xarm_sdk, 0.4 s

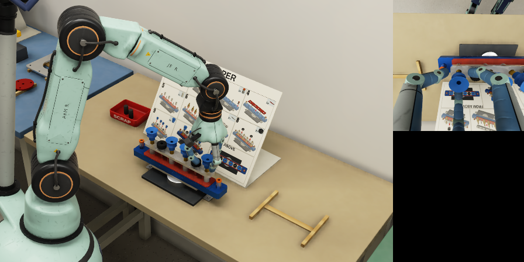R 346 -135 984, -1 1 -100, 24 97 1, 43, tips 0 -30 146, 26 14 146, -25 15 146. Base. Camera -428 -1112 1966, 49 65 -58, 81 -59 2
arm.set_servo_cartesian([346.4, -134.7, 984.1, 179.5, -0.5, 166.2])
arm.set_gripper_position(257)
arm.move_thumb(0.0, -29.6, 146.0)
arm.move_index(25.7, 14.4, 146.1)
arm.move_middle(-25.3, 15.0, 146.2)
base.move(0.0, 0.0, 0.0)

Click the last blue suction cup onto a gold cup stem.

arm.set_servo_cartesian([341.9, -126.6, 1036.2, 179.5, -0.5, 166.2])
arm.set_gripper_position(357)
arm.move_thumb(0.0, -37.1, 146.0)
arm.move_index(32.3, 18.9, 146.1)
arm.move_middle(-33.3, 19.0, 146.2)
base.move(0.1, 0.0, 0.0)
